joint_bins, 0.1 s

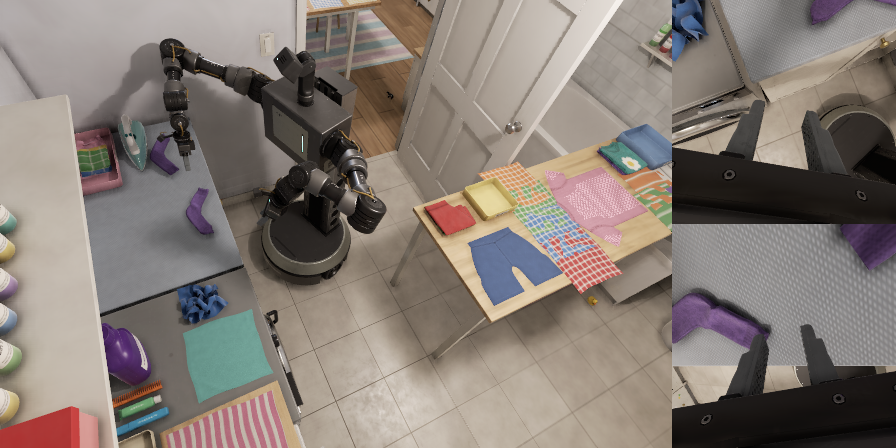R joints 116 57 -120 126 -55 1 0, 477 -294 929, 23 28 -93, -35 -87 -35, 33. L joints 117 53 -88 134 -71 8 122, 466 220 1070, 36 -35 -87, -80 -59 -9, 38. Torso joints 677. Base. Camera 924 897 2238, -45 -34 -83, -70 71 9

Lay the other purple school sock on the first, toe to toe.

130 125 126 121 121 136 114 77 128 128 128 128 128 128 128 89 128 128 128 128
